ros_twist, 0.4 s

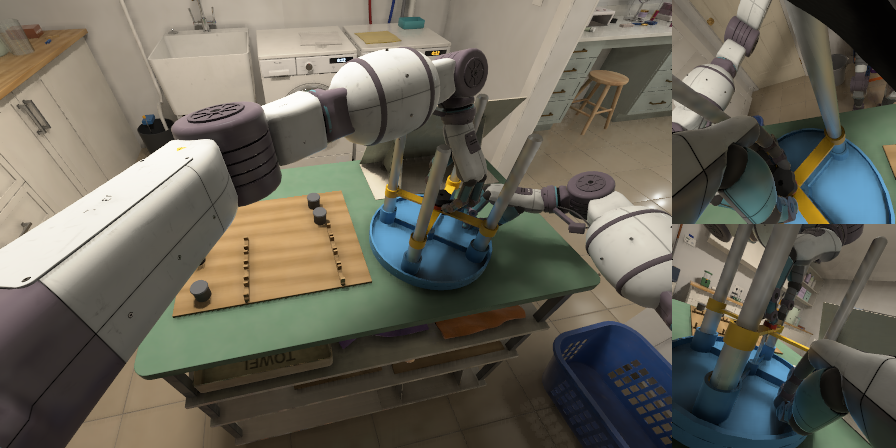R 796 -292 39, 2 47 -88, 40 81 44, 0, tips 20 55 151, 30 65 155, 6 61 152. L 757 -178 161, 15 19 -97, 69 68 24, 36, tips 20 -31 153, 30 -88 154, 6 -86 154. Base. Head 6 46. Camera 197 8 619, 69 7 -72, 10 -99 0

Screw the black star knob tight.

right_twist: {linear: {x: 0.000, y: 0.000, z: 0.000}, angular: {x: 0.00, y: 0.00, z: 0.00}}
right_gripper: {position: 0.000}
right_thumb: {thumb_x: 0.000, thumb_y: 0.000, thumb_z: 0.000}
right_index: {index_x: 0.000, index_y: 0.000, index_z: 0.000}
right_middle: {middle_x: 0.000, middle_y: 0.000, middle_z: 0.000}
left_twist: {linear: {x: 0.000, y: 0.000, z: 0.000}, angular: {x: 0.01, y: 0.01, z: -0.43}}
left_gripper: {position: 0.039}
left_thumb: {thumb_x: 0.002, thumb_y: 0.027, thumb_z: 0.005}
left_index: {index_x: 0.001, index_y: -0.023, index_z: 0.006}
left_middle: {middle_x: -0.001, middle_y: -0.011, middle_z: 0.003}
cmd_vel: {linear: {x: 0.000, y: 0.000}, angular: {z: 0.000}}
head: {pan: 0.00, tilt: 0.00}
